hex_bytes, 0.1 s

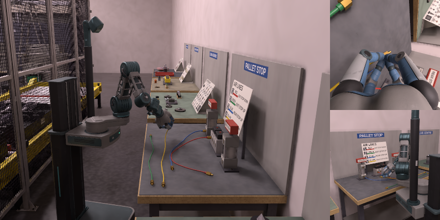R 36 573 1867, 39 67 63, 86 -51 1, 5, tips 0 -15 157, 8 0 157, 0 10 158, -10 0 158. Base. Camera 670, 0 24 97, 100 -1 0

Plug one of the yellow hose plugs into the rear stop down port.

85789580278877C8A5FFF8008197F37E18007E98007E27E98248007E7800800800
